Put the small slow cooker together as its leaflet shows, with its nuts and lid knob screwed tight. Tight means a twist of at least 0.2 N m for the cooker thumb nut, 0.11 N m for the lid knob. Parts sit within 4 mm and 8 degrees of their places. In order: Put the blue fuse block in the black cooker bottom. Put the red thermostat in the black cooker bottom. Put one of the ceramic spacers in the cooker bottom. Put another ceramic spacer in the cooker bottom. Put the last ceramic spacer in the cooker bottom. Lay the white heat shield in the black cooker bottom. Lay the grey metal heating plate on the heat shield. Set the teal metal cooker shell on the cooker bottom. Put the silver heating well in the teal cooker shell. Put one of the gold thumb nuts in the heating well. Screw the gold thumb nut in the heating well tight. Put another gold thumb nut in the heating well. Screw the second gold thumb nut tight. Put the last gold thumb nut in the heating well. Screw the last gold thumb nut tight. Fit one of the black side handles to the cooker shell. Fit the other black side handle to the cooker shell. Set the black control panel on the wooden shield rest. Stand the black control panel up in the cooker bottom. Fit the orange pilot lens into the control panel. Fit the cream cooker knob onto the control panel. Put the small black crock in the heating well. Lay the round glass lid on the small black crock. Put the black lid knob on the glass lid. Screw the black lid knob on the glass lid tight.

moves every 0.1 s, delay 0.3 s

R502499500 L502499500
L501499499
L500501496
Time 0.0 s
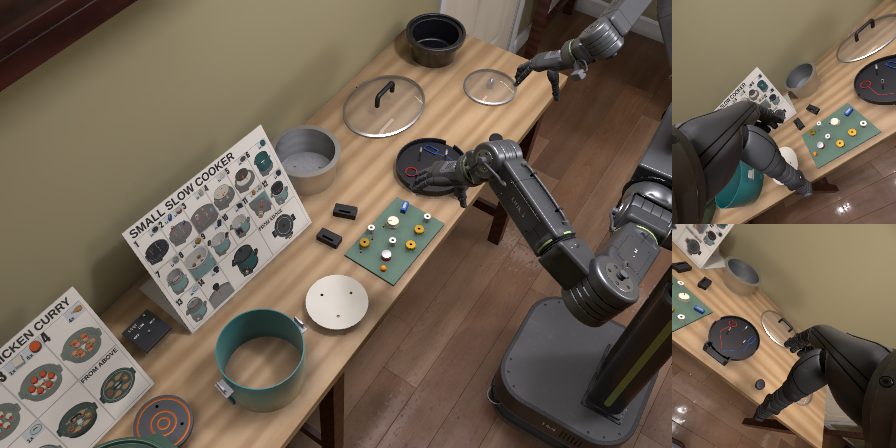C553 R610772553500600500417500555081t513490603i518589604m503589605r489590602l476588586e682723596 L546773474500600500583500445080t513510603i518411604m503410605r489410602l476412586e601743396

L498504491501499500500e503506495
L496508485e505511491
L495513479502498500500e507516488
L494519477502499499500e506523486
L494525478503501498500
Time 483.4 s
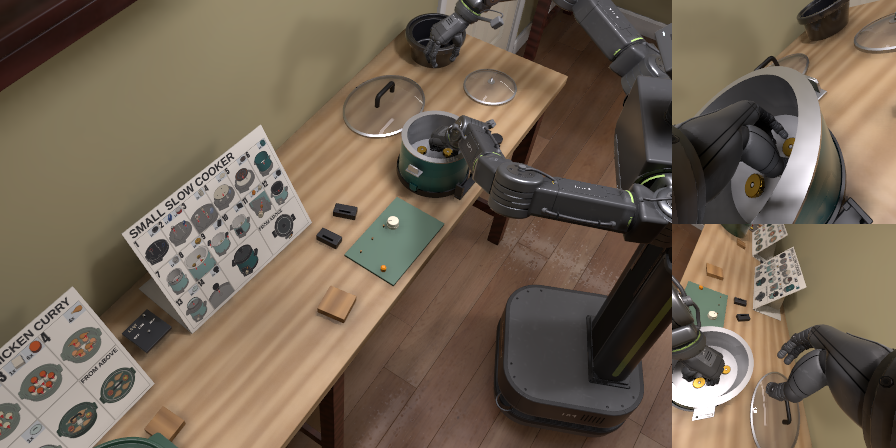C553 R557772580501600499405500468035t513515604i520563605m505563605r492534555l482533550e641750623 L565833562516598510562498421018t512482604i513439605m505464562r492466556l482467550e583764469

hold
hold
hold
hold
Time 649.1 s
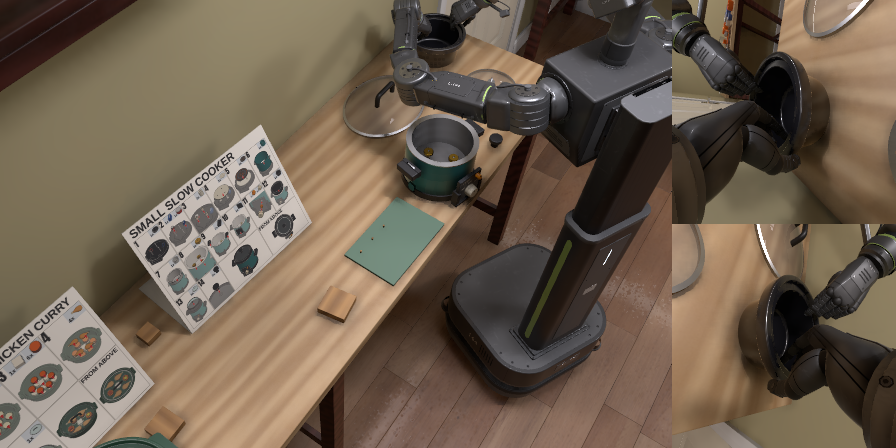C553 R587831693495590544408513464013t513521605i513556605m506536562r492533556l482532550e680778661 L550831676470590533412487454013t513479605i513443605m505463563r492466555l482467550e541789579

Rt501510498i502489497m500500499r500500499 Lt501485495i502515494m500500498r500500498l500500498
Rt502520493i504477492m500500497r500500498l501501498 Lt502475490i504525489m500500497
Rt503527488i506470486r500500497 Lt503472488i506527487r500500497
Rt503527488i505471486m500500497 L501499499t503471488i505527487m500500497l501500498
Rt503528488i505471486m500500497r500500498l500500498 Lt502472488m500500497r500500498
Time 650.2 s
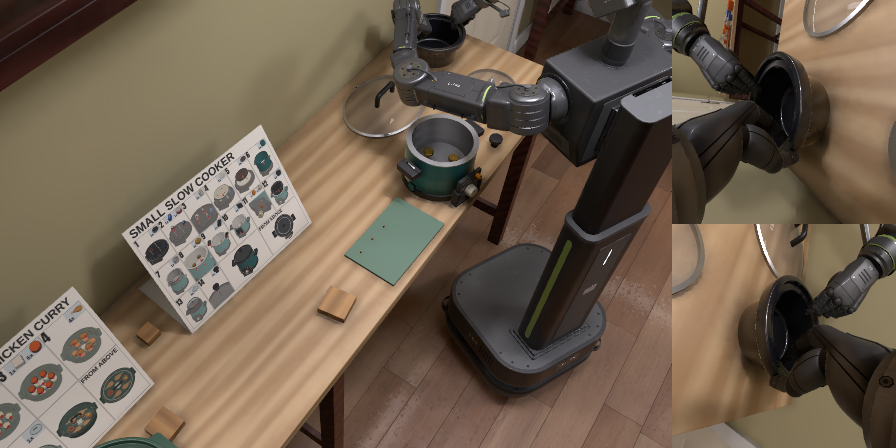C553 R587831693495590544408512464007t513525604i513553605m506536556r492533551l482533546e680778661 L550831676470590533412488454007t513475604i513447605m505463556r492467550l482467545e541789579

R501490499t504529487m500501499r500501498l500500498e498493500 L501490499m500499498r500499499l500499499
R501480498e498488501 L500480497500499500500
R498467493500499500500 L499467491500498500500e493485496
R496457486501497500500 L498457482500496500500e487480488
R492451477501495500500 L495450471500495500500r499499499l500499499
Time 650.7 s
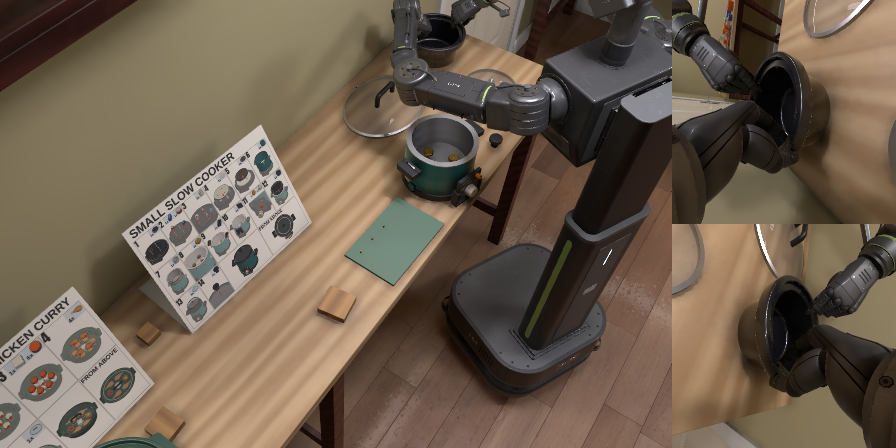C553 R587830693495590543408513464008t513525604i513553605m506537554r492534548l482534543e680777661 L549830676470590533412488454008t513475604i513447605m505462553r492466548l482466544e541788579

R488450471500493500500m500501499r500501499l500501500 L493450463500493500500
R486452467500493500500 L491451458500493500500
R484453466500493500500 L490453456500492500500
R485454465500493500500 L490454456499492500500r500499499
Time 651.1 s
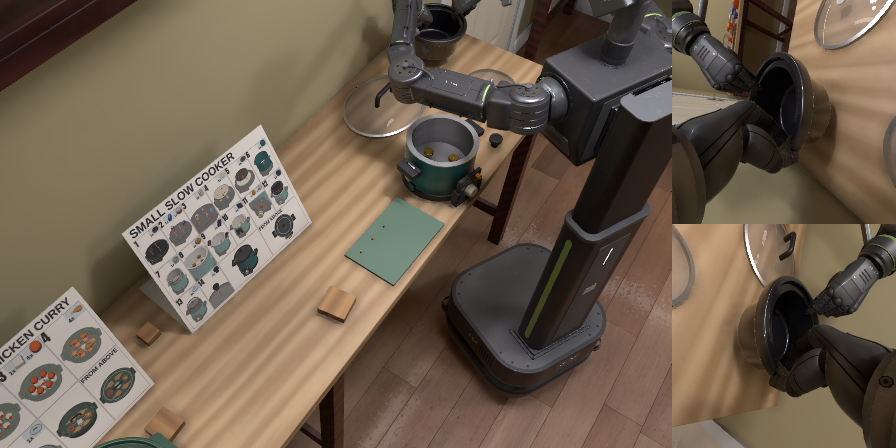C553 R585816688493590544409513460008t513525604i513553605m506537553r492534548l482534543e680770661 L548816669469590531414488450008t513475604i513447605m505462553r491465548l482465543e535782572

R485453465500493500500 L490454456499492500500
R485453465500492500500 L490453456499493500500e487479467
R485453465500492500500 L491453457499493500500
R487456468500493500500e486487493 L492455460499493500500e491473470
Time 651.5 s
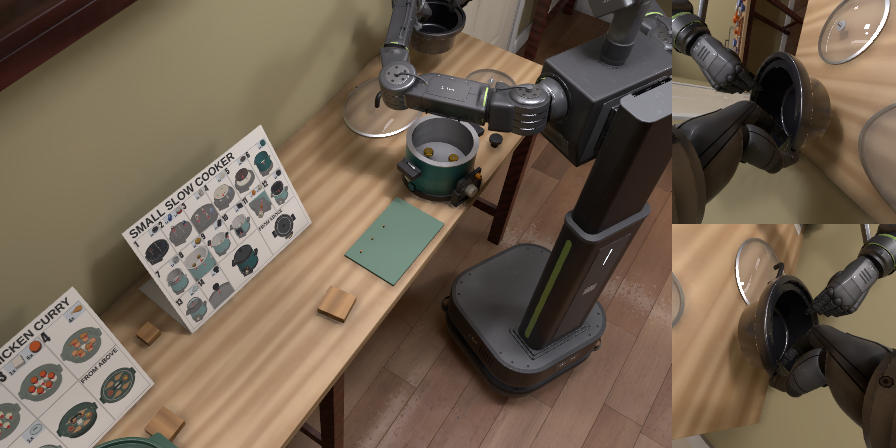C553 R579802677490590543413513453008t513525604i513553605m506538552r492535547l482535543e676763660 L544802656466590529419488442008t513475604i513447605m505462553r491464547l482465543e529777560

R488460472500494500500e483481492 L494460465499493500500e495473472
R491469478500495500500e486483492 L496468472500494500500e496474477
R494476484500496500500 L498476480500495500500e498482484
R498485490 L500484487e499491491
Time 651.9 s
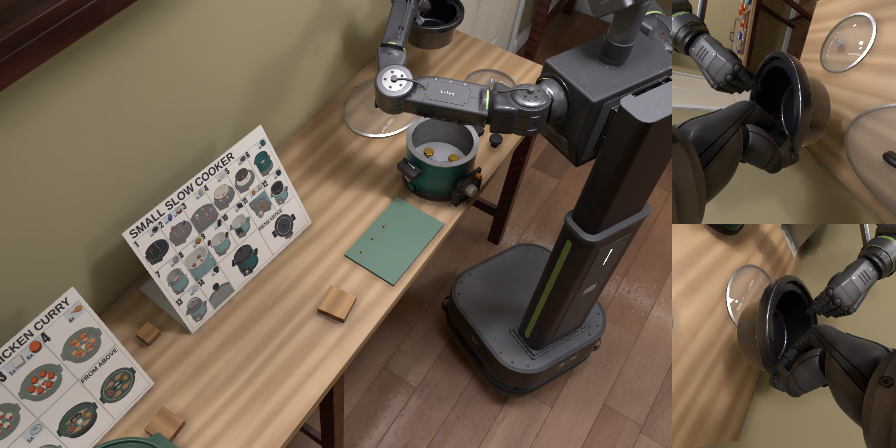C553 R573787666486590542418513445008t513524604i513553605m506538552r492535547l482535543e671758658 L541788642464590525424488436008t513475604i513447605m505462553r491464547l482465543e526769550

Le500495497
hold
hold
L502497499
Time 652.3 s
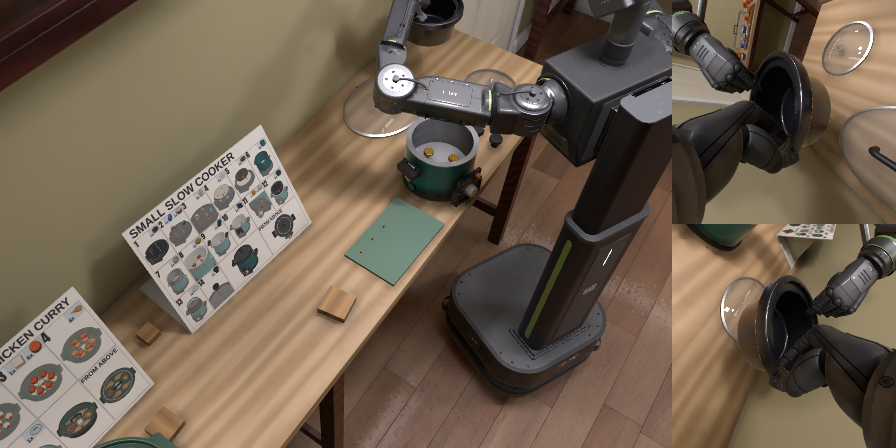C553 R572783663485590541419513443008t513524604i513553605m506538552r492535547l482535543e669754656 L540783638463590524426488433008t513475604i513447605m505462553r491464547l482465543e525765545

hold
hold
hold
hold
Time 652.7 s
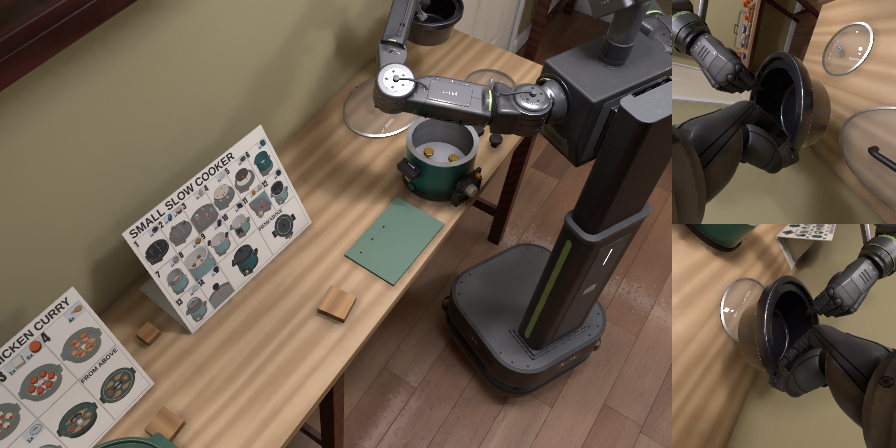C553 R572783663485590541419512442008t513524604i513553605m506538552r492535547l482535543e669754656 L540783638463590524426488433008t513475604i513447605m505462553r491464547l482465543e525765545

R503497499 L503497499
hold
hold
B497499504
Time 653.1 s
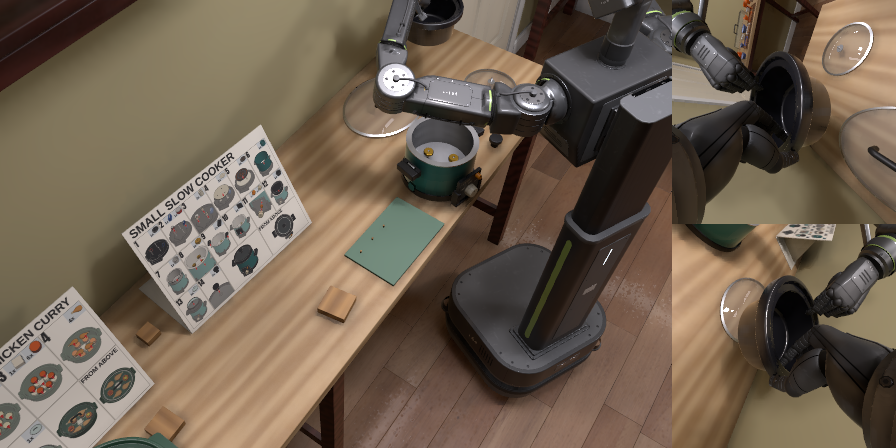C553 R572783663485590541419512442008t513525604i513553605m506538552r492535547l482535543e669754656 L540783638463590524426488433008t513475604i513447605m505462553r491464547l482465543e525765545

B489498515
L503497497 B477495530
R504496494501500500500 B466492545
B456489558
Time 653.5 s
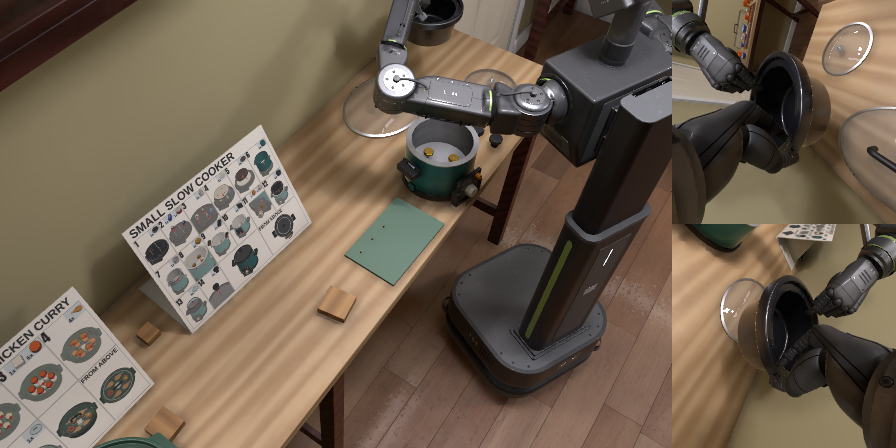C553 R571784662484590540420512441008t513524604i513553605m506538552r492535547l482535543e668754655 L539784636463590523428488432008t513475604i513447605m505462553r491464547l482465543e526765541

B450487567
B447485571
B447485571
L502499503499500500500 B450487567
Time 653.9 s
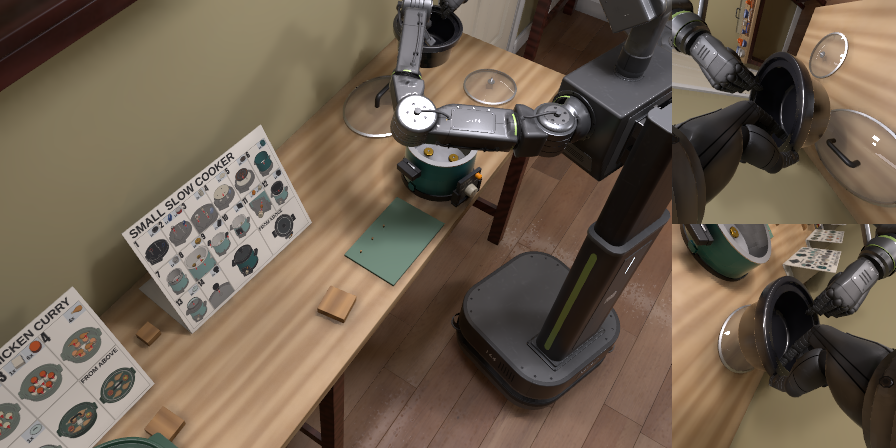C553 R566783633478590538431513429008t513525604i513553605m506538552r492535547l482535543e664753643 L539783602460590518439488421008t513475604i513447605m505462553r491464547l482465543e541764508

B456489559
B464491548
B475494534
B487497517
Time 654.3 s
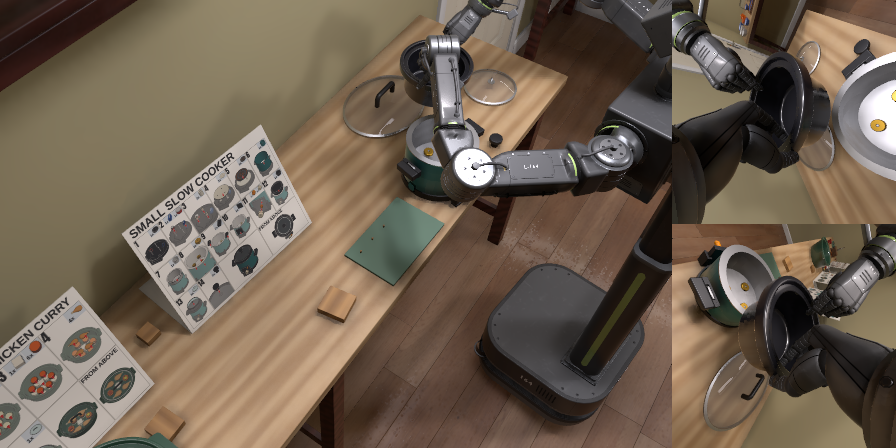C553 R567783599471590533446513417008t513525604i513553605m506538552r492535547l482535543e659754628 L546783564457590509456488411008t513475604i513447605m505462553r491464547l482465543e566765472

hold
hold
R501498501 Lt501472488
hold
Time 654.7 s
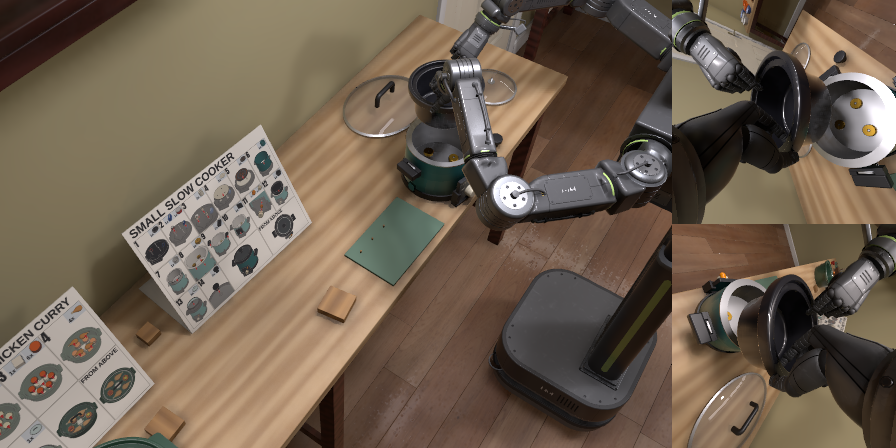C553 R568783588469590531451513414008t513525604i513553605m506538552r492535547l482535543e659754623 L550783551457590506461488409008t513475604i513447605m505462553r491464547l482465543e575765462

hold
hold
hold
hold
